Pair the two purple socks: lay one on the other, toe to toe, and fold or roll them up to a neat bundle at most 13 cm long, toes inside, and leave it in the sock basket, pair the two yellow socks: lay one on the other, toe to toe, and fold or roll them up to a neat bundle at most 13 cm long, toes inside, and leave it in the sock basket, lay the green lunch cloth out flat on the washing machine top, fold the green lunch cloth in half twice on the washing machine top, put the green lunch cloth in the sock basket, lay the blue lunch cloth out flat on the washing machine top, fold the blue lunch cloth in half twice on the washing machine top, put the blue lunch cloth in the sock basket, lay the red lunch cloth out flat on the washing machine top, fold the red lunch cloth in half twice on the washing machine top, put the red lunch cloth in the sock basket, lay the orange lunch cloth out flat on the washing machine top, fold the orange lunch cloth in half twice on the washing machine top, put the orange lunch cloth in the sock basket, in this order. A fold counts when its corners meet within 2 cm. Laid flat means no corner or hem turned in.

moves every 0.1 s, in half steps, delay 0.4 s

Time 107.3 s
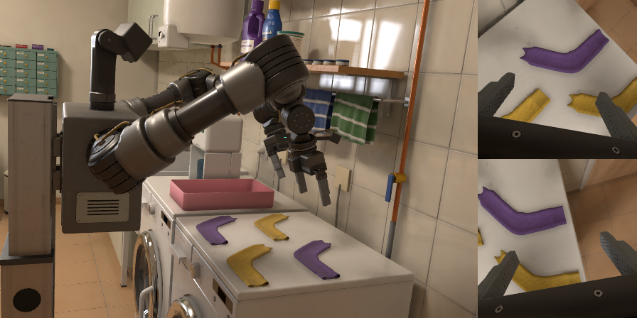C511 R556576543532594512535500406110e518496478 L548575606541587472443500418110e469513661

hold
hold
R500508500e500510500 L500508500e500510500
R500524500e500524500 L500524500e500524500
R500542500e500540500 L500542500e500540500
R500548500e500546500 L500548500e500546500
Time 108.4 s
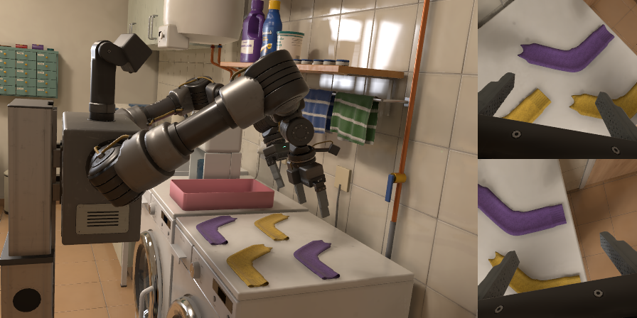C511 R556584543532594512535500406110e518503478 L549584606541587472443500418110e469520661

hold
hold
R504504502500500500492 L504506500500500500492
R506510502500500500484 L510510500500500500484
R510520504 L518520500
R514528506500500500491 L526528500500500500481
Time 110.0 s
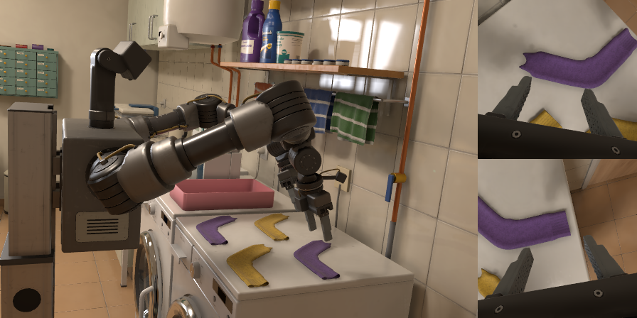C511 R565604547531594512535500406062e527520485 L564604606541587472444500417062e480538651

R520538510 L536540500
R516534508500500500492 L530532500500500500491
R512524504 L520522500
R506514502 L514512500
R502504502 L506506500
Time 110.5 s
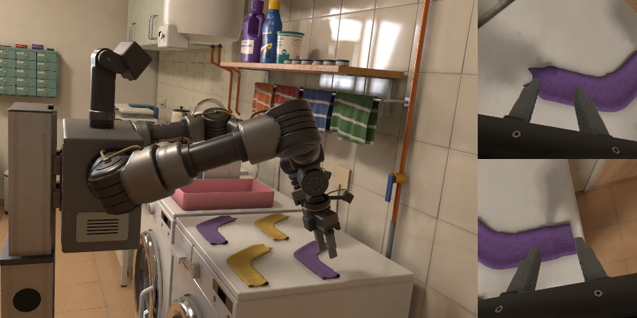C511 R572617550531594512536500407044e530528490 L576617606541587472444500417045e487548640

hold
hold
R500500500
hold
R500502500 L500502500
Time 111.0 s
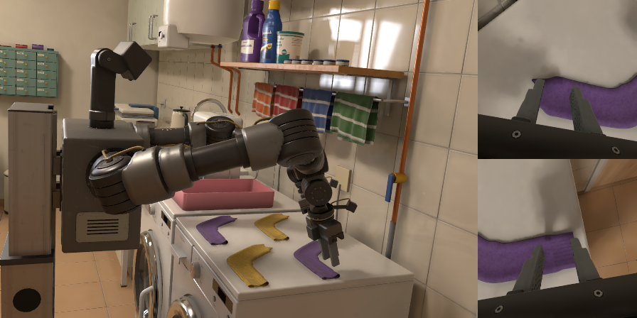C511 R574622551531594512536500407036e531531491 L580621606541587472444500417036e489552634

R500508500 L500508500
R500516500 L500516500
R500524500 L500524500
R500526500 L500528500
R498528500 L500530500
R498524500e508526496 L500524502
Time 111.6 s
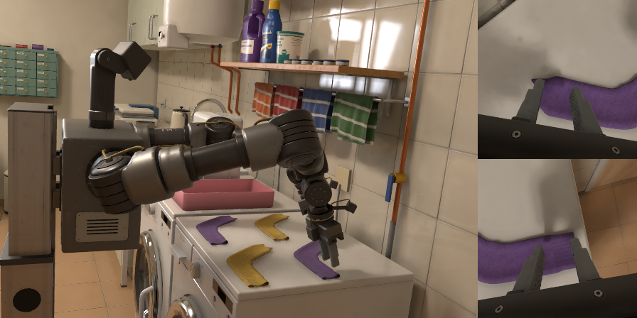C511 R574623552531594512536500407036e532532491 L580623606541587472444500417036e489553634

R498520500e508526492 L500518502
R500512498e506520494 L500512500
R500506500
hold
hold
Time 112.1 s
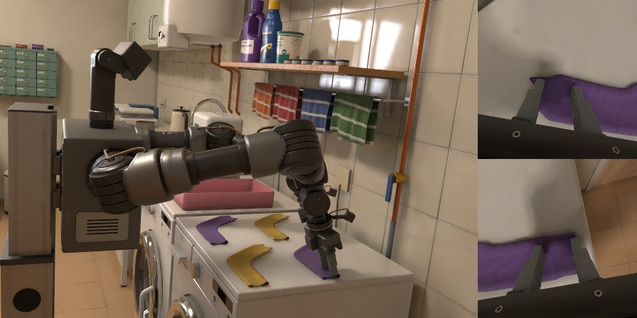C511 R574630552531594512536500407036e534537491 L581629607541587472444500417036e489557634

hold
hold
R500502500500500500491 L500504500500500500492
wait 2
R500504500500500500503
R502504500500500500496 L500502500500500500495
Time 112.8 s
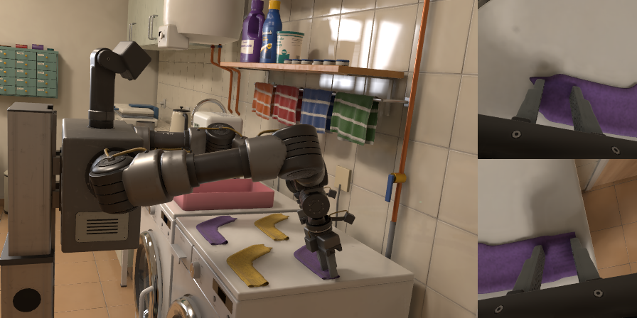C511 R574630552532594512536500407036e534538491 L580630606541587472444500417036e489557634

hold
R500502500500500500494
hold
hold
hold
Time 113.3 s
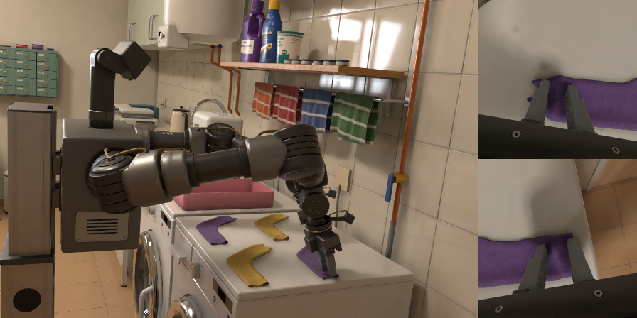C511 R574630552532594512536500407030e534539491 L580630606542586472444500417023e489557635

R500504500500500502494 L500504502500500500493
hold
hold
hold
R500502500500500500494 L500504500502500502494
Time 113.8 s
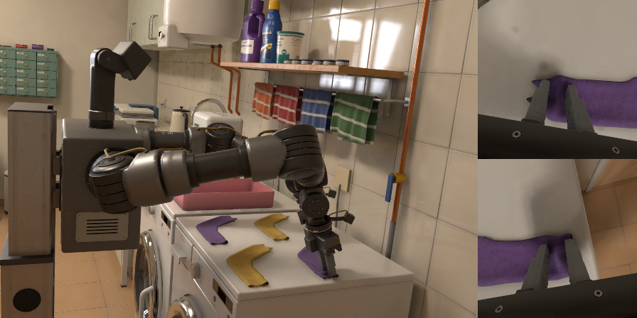C511 R574630552532594512536500407016e534538490 L580630606542586472444500417022e489557635

hold
hold
hold
R500504500498500500497 L500502502500500500497
hold
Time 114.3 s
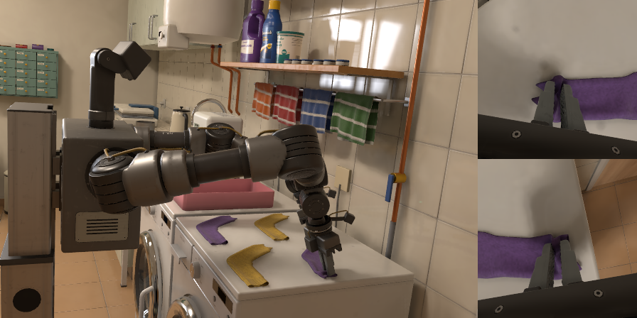C511 R574630552532594513536500407010e534539490 L580630606541587472444500417010e489557634

L502504502500498500504
L502504500
R502502498500500500495 L500502500500500500495
hold
hold
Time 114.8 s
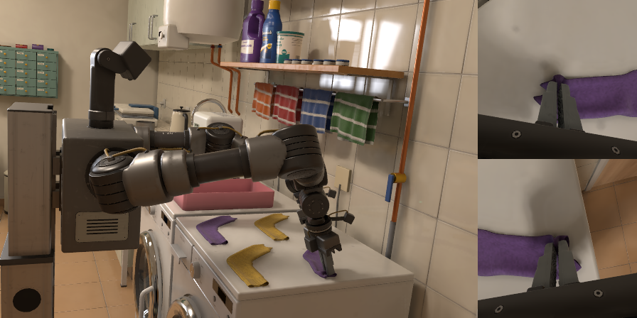C511 R574630552532594512536500407005e534538491 L580630606542587472444500417004e489557635

R500504500
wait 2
R498496502 L498496498
R496486504 L494486496
R490470508 L490470496
R486458512 L484456494
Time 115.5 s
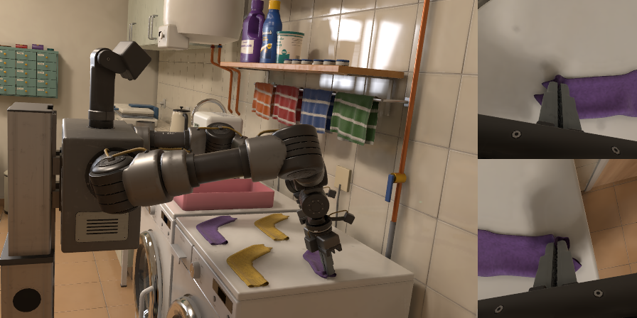C511 R574630551532594512536500407003e534538491 L580630606542586472444500417003e489557635

R480448514 L478446490
R480446514 L476446490
R478446514 L476446490
R478448516 L476450492
R474452516 L472452496
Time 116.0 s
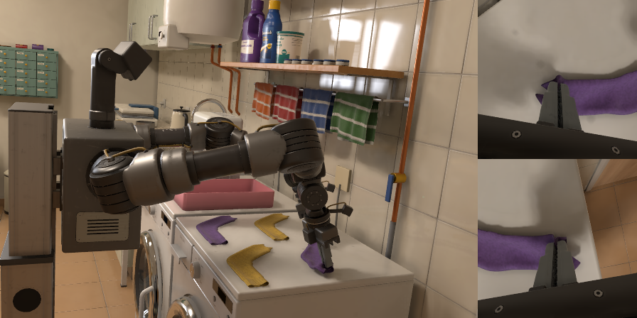C511 R572624553532594512536500407003e533535491 L578623605542587472445500417003e488553638

R470452518 L470452504
R464454518e484462510 L466454512
R460456520e482462512 L462456520
R458466520e484470514 L456464526
R454476522e488480516 L454476528
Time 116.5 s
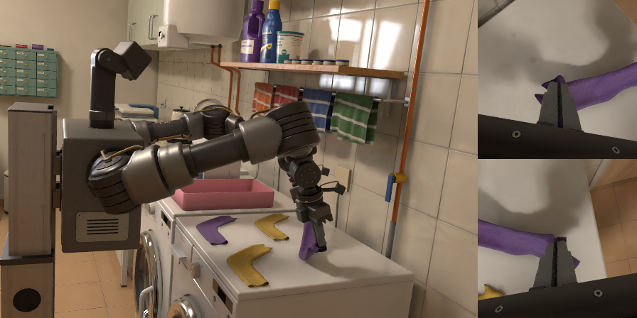C511 R565609557532594512536500407003e529525493 L571609604542587473445500417003e483541646

R452488526e490484520 L452488528
R450496528500500502500e492488526 L450496528
R446500530e492490532 L444500530500500502500
R440500534e490490538 L440500534
R432500539500500502500e486490544 L434500539502500504500
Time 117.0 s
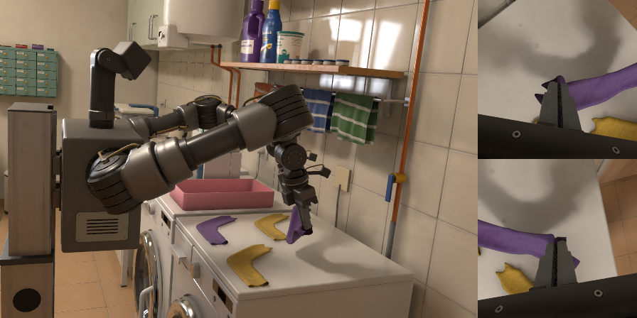C511 R555602562532594512536500407003e526519496 L561601609542586473445501417003e477536655

R430500541e484488548 L430500541
R428500543498498502500 L426500543502500504500
R424500545498498504500 L422500545502500504500
R422500547 L422500545502500506500
R420500547500500504500 L422500547502500506500
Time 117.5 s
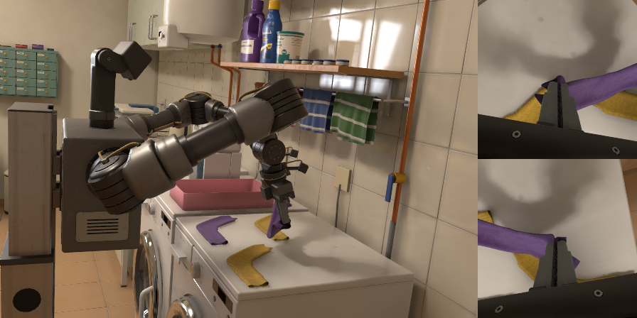C511 R541602571531594512536500407003e524516504 L546601618541587473445500417003e468534669

R420500547e457474564 L422500547502502506500e436492545
R420500547498500504500e449470566 L422500547502502504500
R422500545e451478564 L420500545502500504500
R424500545498500504500 L424500545502500506500
R430500543 L428502543504500506500
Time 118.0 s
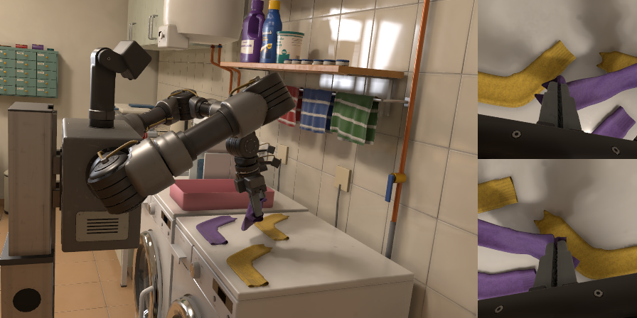C511 R519602584529595512536500407003e516512522 L525601630538589475445500417003e450533685

R432500541500500504500 L434502541504500506500
R436500539 L436500539
R440500536500500502500 L440500534502500504500
R446500532 L446500530502500504500
R454500526500500502500 L454500528502500504500
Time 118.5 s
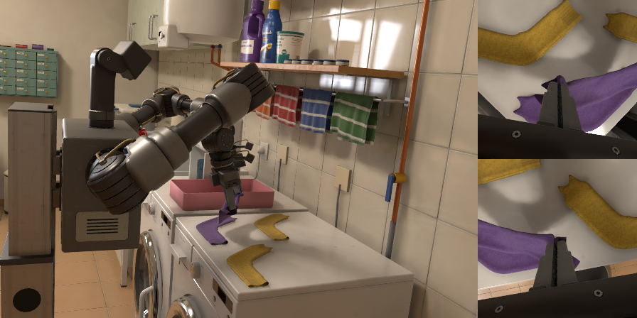C511 R501602595526596510536500407003e505509537 L506602642535591477445500417003e433533695

R462500522500500504500 L462500524502500504500
R468500518 L470500518
R478500512 L478500512
R486500508 L486500508
R494500504
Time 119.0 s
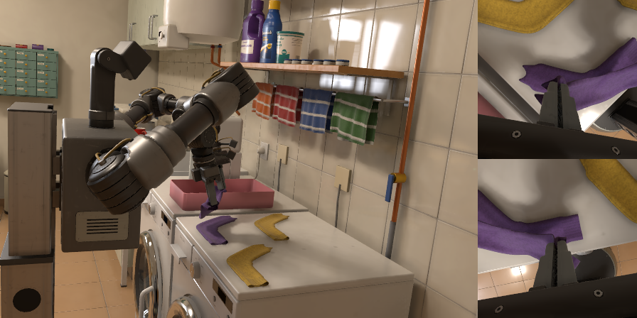C511 R488602602525596510536500407003e498510545 L494602649532592478445500417003e423535699

hold
hold
hold
hold
hold
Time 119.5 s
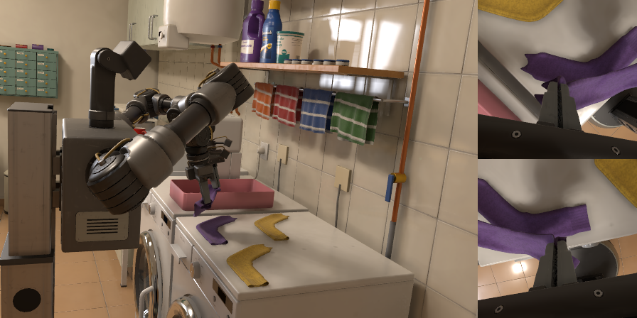C511 R484602605524597510536500407003e495510549 L490602652532592479445500417003e417536701

hold
R500504500 L500504498
R502508498 L500508498
R502514498 L502514498
R504518498 L504518498e506500498
R506522498 L506522498
R508526496 L508524498
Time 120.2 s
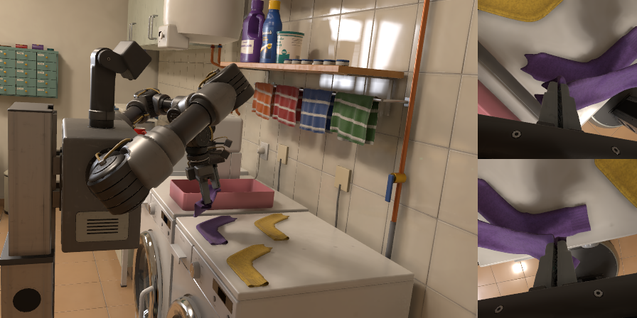C511 R484603605524597510536500407003e495511549 L490602651532593479445500417003e418536701

R508528496 L508528496
R508528496 L508528496
R512528498 L510528498
R514528496 L514528498
R520530496e508514504 L520530496
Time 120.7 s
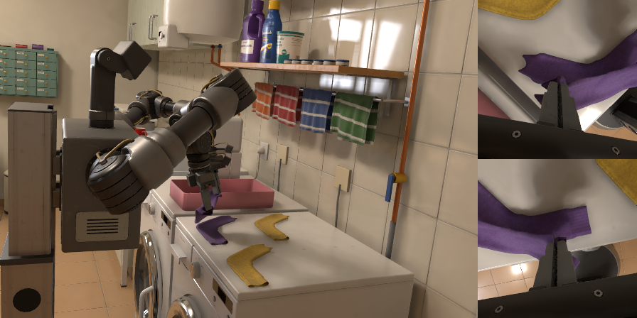C511 R486609604524597510536500407003e498514550 L491608651531593479445500417003e420538701

R522530496e510516502 L522530496
R522530498500500500500 L522530498
R520530498 L518530498
R516530498 L516530498
R512530498 L512530498
